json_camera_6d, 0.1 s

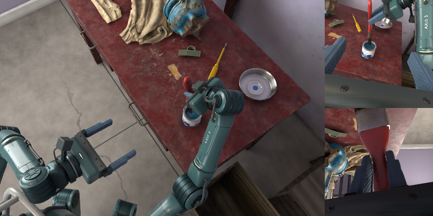R 95 -53 840, -34 -19 92, -72 68 -13, 23. L -111 79 666, 75 -42 51, 62 71 -34, 96. Camera 981, -3 -41 -91
{"right": {"position": [0.095, -0.053, 0.840], "rotation": [0.603, 0.708, 0.368, -0.720, 0.681, -0.131], "gripper": 0.023}, "left": {"position": [-0.111, 0.079, 0.666], "rotation": [0.216, -0.569, -0.794, 0.623, 0.706, -0.337], "gripper": 0.096}}

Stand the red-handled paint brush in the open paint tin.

{"right": {"position": [0.106, -0.047, 0.836], "rotation": [0.478, 0.772, 0.419, -0.793, 0.584, -0.171], "gripper": 0.008}, "left": {"position": [-0.111, 0.079, 0.667], "rotation": [0.216, -0.569, -0.794, 0.623, 0.706, -0.336], "gripper": 0.096}}
